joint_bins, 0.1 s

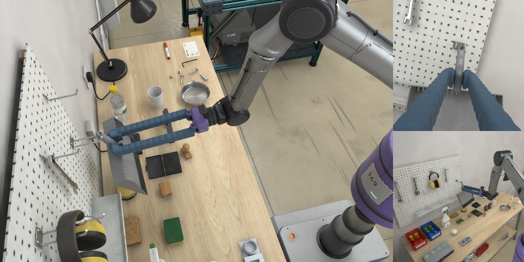R joints 27 57 111 -31 -76 0, 1005 -272 379, 100 4 -7, 5 -99 11, 21. Torso joints 380. Camera 873 354 1270, -12 -56 -82, -97 23 -1

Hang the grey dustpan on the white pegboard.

127 135 123 130 118 127 0 128
